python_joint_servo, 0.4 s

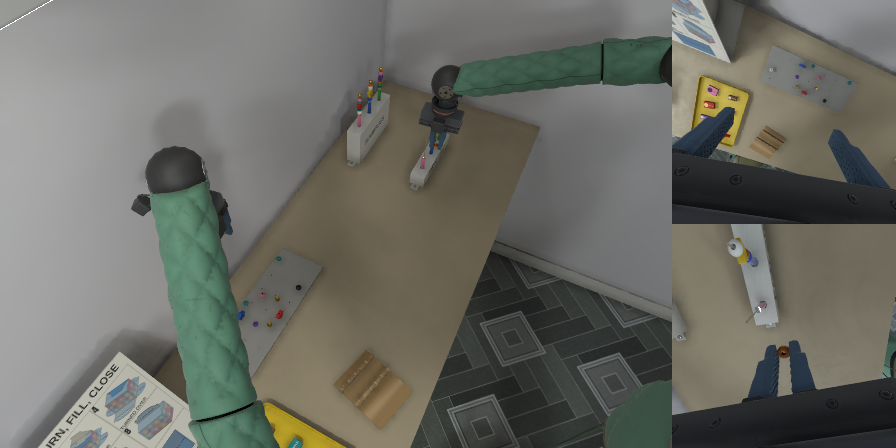R joints 51 91 -71 92 90 -69 -84, 575 -819 190, 0 1 -100, -100 8 0, 14. L joints 71 0 -51 70 56 -116 55, 888 -150 422, 0 0 -100, 0 -100 0, 110. Torso joints 835. Base. Camera 501 206 1123, 22 -56 -80, -94 -33 -2
right.servo_j([0.882, 1.593, -1.232, 1.609, 1.571, -1.211, -1.472])
right.gripper.move(0.014)
left.servo_j([1.246, 0.002, -0.896, 1.223, 0.971, -2.027, 0.960])
left.gripper.move(0.110)
torso.move(0.835)
base.move(0.000, 0.000, 0.000)

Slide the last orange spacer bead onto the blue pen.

right.servo_j([0.878, 1.550, -1.199, 1.386, 1.613, -1.242, -1.605])
right.gripper.move(0.011)
left.servo_j([1.246, 0.002, -0.897, 1.220, 0.971, -2.026, 0.958])
